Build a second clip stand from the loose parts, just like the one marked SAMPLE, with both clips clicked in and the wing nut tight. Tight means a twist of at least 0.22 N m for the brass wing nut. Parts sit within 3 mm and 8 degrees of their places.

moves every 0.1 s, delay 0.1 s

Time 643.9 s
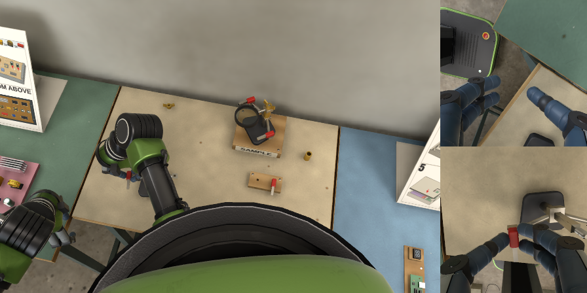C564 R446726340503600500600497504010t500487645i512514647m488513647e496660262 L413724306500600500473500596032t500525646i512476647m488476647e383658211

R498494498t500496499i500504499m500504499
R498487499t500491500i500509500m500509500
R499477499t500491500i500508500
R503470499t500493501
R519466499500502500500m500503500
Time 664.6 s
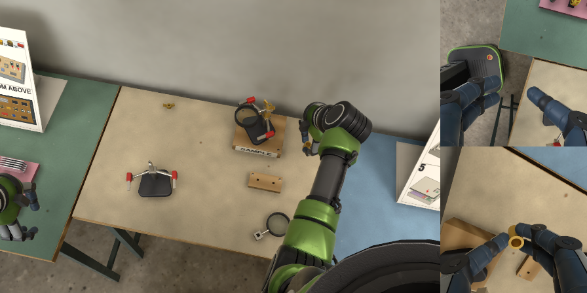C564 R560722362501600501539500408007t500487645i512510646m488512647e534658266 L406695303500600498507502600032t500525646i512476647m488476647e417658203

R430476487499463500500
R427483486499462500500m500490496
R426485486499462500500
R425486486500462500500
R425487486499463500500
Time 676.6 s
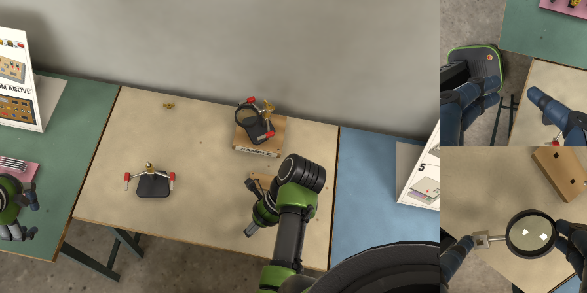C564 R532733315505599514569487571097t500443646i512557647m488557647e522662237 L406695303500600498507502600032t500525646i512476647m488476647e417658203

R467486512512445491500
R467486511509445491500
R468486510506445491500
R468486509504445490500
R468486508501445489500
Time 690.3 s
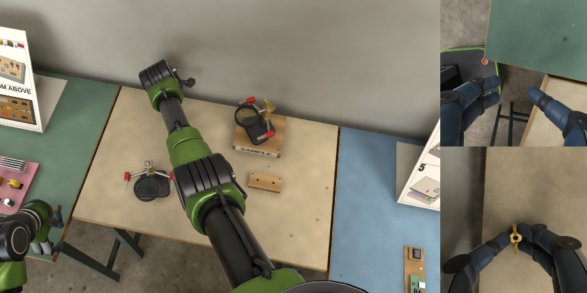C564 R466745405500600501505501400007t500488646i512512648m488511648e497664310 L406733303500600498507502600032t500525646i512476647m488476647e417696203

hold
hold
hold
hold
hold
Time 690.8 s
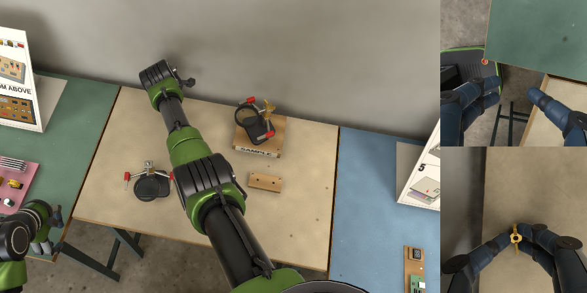C564 R466745405499600501505501400007t500488645i512512647m488511647e497664310 L406733303500600498507502600032t500525646i512476647m488476647e417696203

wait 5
R501498499
R501497499
R501496499
hold
hold
hold
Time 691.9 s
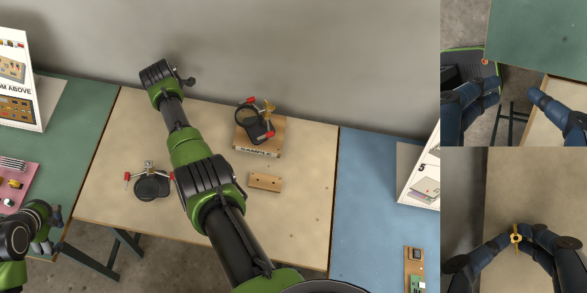C564 R466744406500600501505501400007t500488645i512512647m488511647e497665309 L406733303500600498507502600032t500525646i512476647m488476647e417696203

R500498498
R500496498e500497500 L501497499
R500491499e500491500 L501492499e500492501
R501485499e500484501 L501485499e500486501
R501478499e500478501 L500479499e500480501
R501473499e500476500 L500474499e500477502
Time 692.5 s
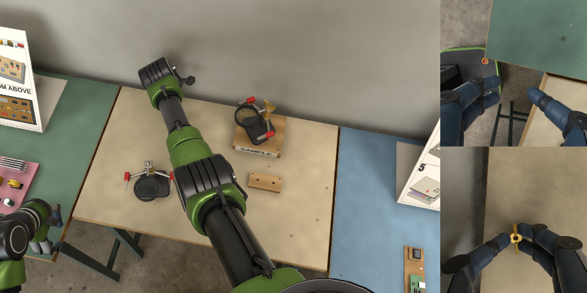C564 R466741405500600501505501400007t500488645i512512647m488511647e497663309 L406730303500600498507502600032t500525646i512476647m488476647e417693203

R501468499e500476499 L500468499e500476503
R501470499e500476500 L501470499e500476503
R501472499e500475500 L501472499e500476502
R500475498e499474501 L501477499e500476501
R500475499e499474501 L500476499e500475501
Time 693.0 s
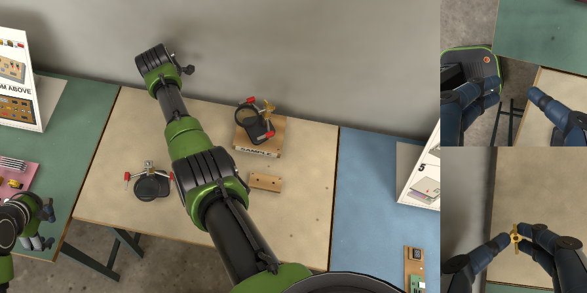C564 R466729405500600501505501400007t500488645i512512647m488511647e497653308 L406718303500600499507501600032t500525646i512476647m488476647e417683203

R500476499e499473501 L500476499e500476501
R501474499e500474501 L500475499e500476502
R501474499e500474501 L500475499e500476501
R501475499e500474501 L501476500e500476501
R501475498e499474501 L501475499e500476501
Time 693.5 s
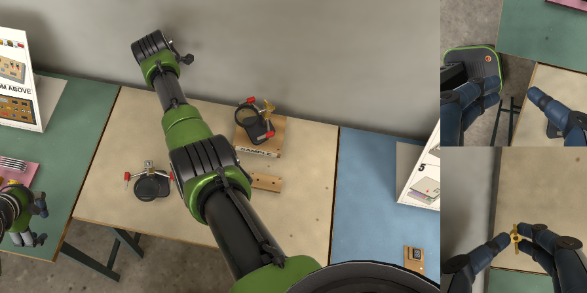C564 R466718405500600501505501400007t500488645i512512647m488511647e497643308 L405708303500600498507502600032t500525646i512476647m488476647e417672203

R501475498e499473501 L501476499e500475501
R500474499e499472501 L500475499e500474501
R500474499e499472502 L500475499e500475501
R500473499e499473501 L500473499e500476502
R501474498e500474501 L501474499e500476502
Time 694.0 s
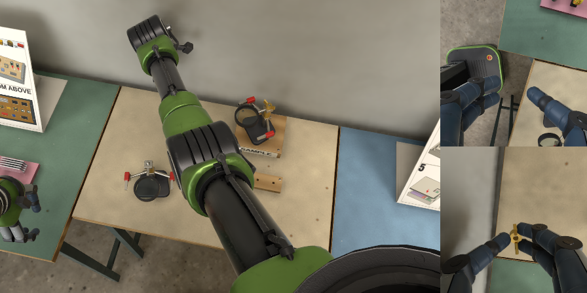C564 R466708405500600501505501400007t500488645i512512647m488511647e497631308 L406697303500600498507502600032t500525646i512476647m488476647e417661203

R501475498e500473501 L501475499e500475501
R501474499e500473501 L501475499e500475501
R501474499e499473502 L500475499e500475501
R501475499e499472502 L500476499e500475501
R501480499e499470504 L501480499e500474500
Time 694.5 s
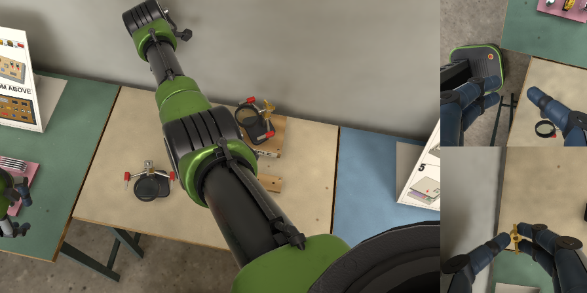C564 R466697405500600501505501400007t500488645i512512647m488511647e497621308 L406686303500600498507502600032t500525646i512476647m488476647e417650203

R501486499e499476504 L501486499e500480500
R501492499e499485503 Le500489500
hold
hold
hold
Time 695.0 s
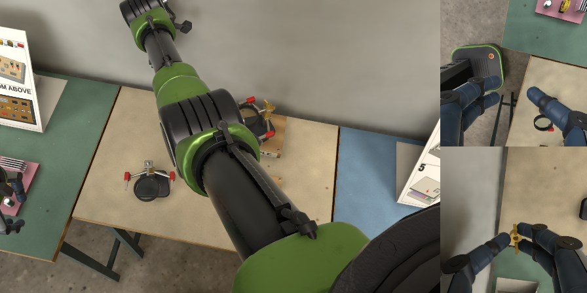C564 R466691405500600501505501400007t500488645i512512647m488511647e497612309 L406680303500600498507502600032t500525646i512476647m488476647e417643203

R498501481500501500500
R496503462500502500500
R494507442500503500500
R493507434501504500500
R492508429500505500500
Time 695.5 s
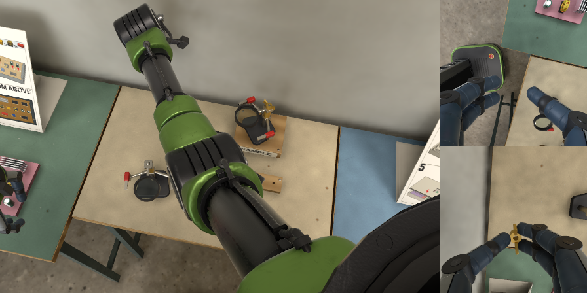C564 R465693396500600501503501400007t500488645i512512647m488511647e499624298 L406680303500600498507502600032t500525646i512476647m488476647e417643203

R491509428500506499500
R491509428499506499500
R491510428499506499500
R492510432499505500500
R493512438500505500500
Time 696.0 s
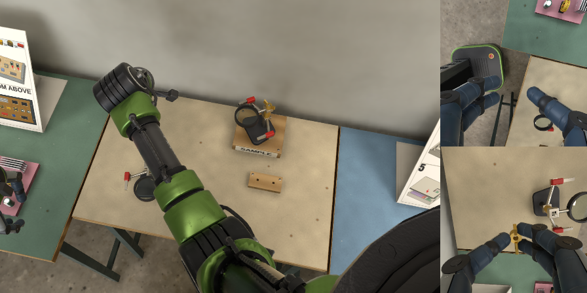C564 R460697362501600502494502400007t500488645i512512647m488511647e504640272 L406680303500600498507502600032t500525646i512476647m488476647e417643203

R495516453500504500500
R497520469
R499516484
hold
hold
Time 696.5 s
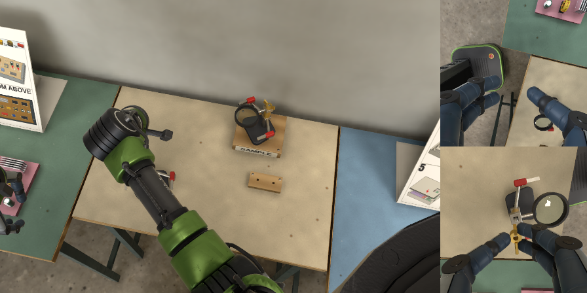C564 R458704346501600502489502401007t500488645i512512647m488511647e509644259 L406680303500600499507501600032t500525646i512476647m488476647e417643203

hold
hold
hold
hold
R501507500499500501500
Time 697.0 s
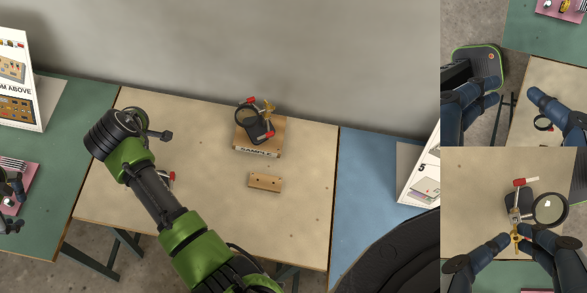C564 R458704346501600502489502401007t500488645i512512647m488511647e509644259 L406680303500600498507502600032t500525646i512476647m488476647e417643203

R502515500498500501500
R503520501498501502500
R504519500498501502500
R503516500
R502513499
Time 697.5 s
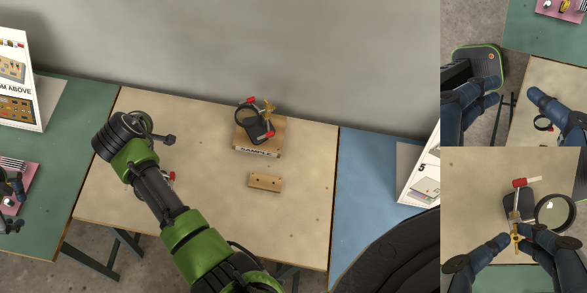C564 R459711346499600499488499401007t500488645i512512647m488511647e509644260 L406680303500600498507502600032t500525646i512476647m488476647e417643203

R501510499
R501507499
R500505499
R500503499500502500500
R501502499500512500500t500502499i500497498m500497498
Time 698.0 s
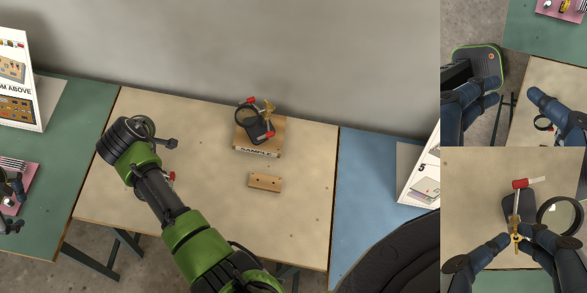C564 R459715346498600499488498401007t500488645i512512647m488511647e509644260 L406680303500600498507502600032t500525646i512476647m488476647e417643203

R501500499500524500500
R501500499500533500500
R501500500500536500500
R502500500500537500500
R501499500500538499500
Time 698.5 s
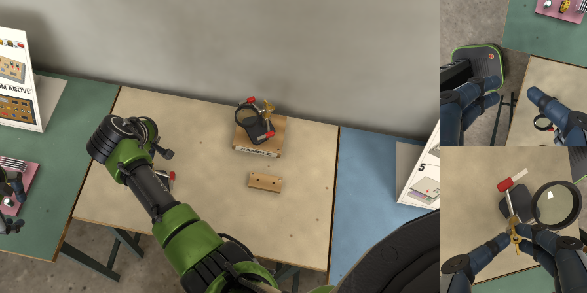C564 R460716346497600499451498413007t500488645i512511646m488512647e505642263 L406680303500600498507502600032t500525646i512476647m488476647e417643203

R501499499500538499500
R501499499500538499500
R502499499500537500500
R502499499500535500500
R502499499500525500500
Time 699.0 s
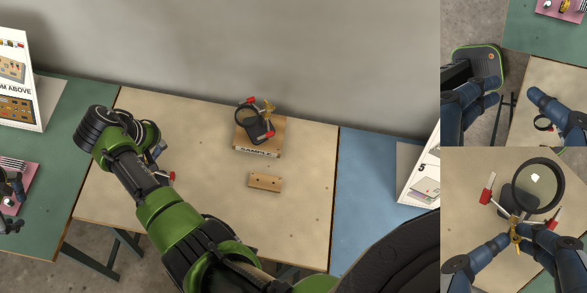C564 R460716345498600501412498453007t500488645i512511646m488512647e499639271 L406680303500600498507502600032t500525646i512476647m488476647e417643203

Rt500502500i500499500
hold
hold
hold
Rt500499500i500501500m500501500
hold
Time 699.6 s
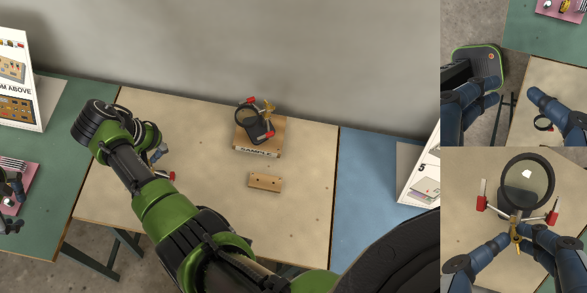C564 R460715345498600501405499468008t500487646i512512646m488513647e497637274 L405680303500600498507502600032t500525646i512476647m488476647e417643203

Rm500501500
Rt500499500i500501500m500501500
hold
Rt500499500i500501500m500501500
Rt500499500i500501500m500501500
Rt500498500
Ri500501500m500501500
hold
Rm500501500
hold
Rm500501500
R500499500500504500500m500510500 Lt500504500i500496500m500496500
R499497500499524499500 Lt500512500i500488500m500488500
R498495501498546499500m500510499 Lt500520500i500480500m500480500
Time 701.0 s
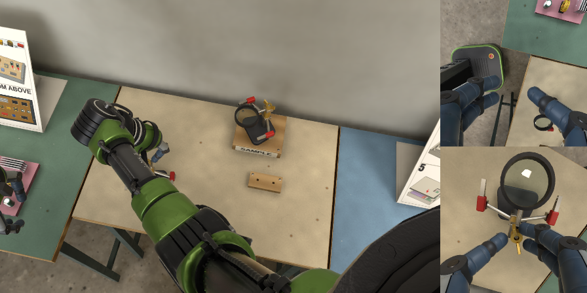C564 R460715345498600501404499471016t500484646i512515647m488521647e497637274 L406680303500600498507502600036t500527646i512474647m488474647e417643203

R499495500499562500500m500508499 Lt500525500i500475500m500475500
R502497499502567503500 Lt500527500i500472500m500472500
R505498497504568506500m500504500 Lt500522500i500477500m500474500
R506499495505568509500 Lt500517499i500483499m500482499
R505499495501569507500 Lm500491499
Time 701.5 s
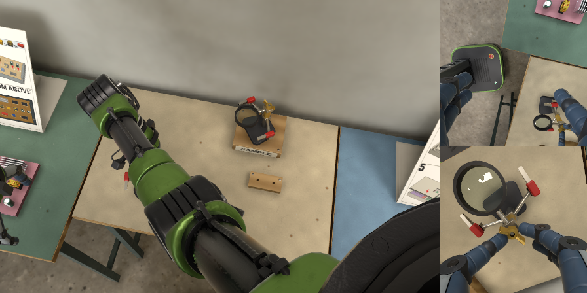C564 R460714346497600505414495550021t500484646i512515647m488530646e493631284 L405680303500600498507502600101t500560646i512441648m488441648e417643203

R504499495495569504500 L503501499501501500500i500495499
R501499497491569500500 L513513503502504499500t500502500
R500499497489569498500t500500499 L524528508504508498500
R500499497492569499500 L537543512507514496500
R500499496496569500500 L544551514510518496500
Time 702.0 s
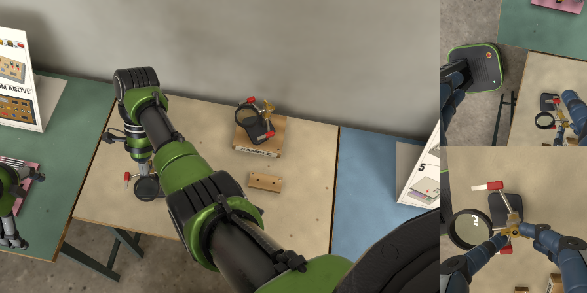C564 R461714344500600502512498599022t500484645i512515646m488531646e499631287 L411686305502600501513499599120t500569645i512432647m488432647e416643202

R500499496499569501500 L548555514512520496500
R500499495500561501500t500502500i500500501 L549555513513521496500
R501499497502522502500 L547555513513520496500
R503500499504477502500t500501501 L543554513512519497500
R503499501508444502500i500498499 L531551510510514498500
